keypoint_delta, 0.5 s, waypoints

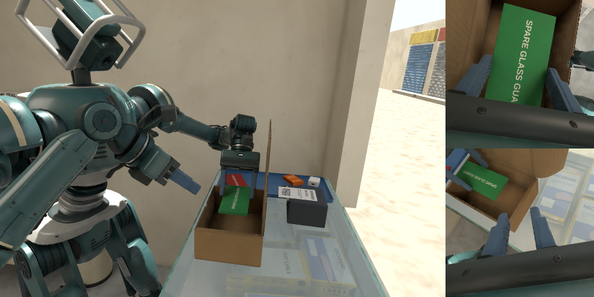R -60 237 515, 64 67 38, 51 0 -86, 30. L 50 357 719, -10 82 -57, -99 0 16, 73. Base. Camera 466, 1 30 95, 100 -3 0

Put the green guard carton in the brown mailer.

R500500500499499501499499501 L497582468511500497492499500 B500500500
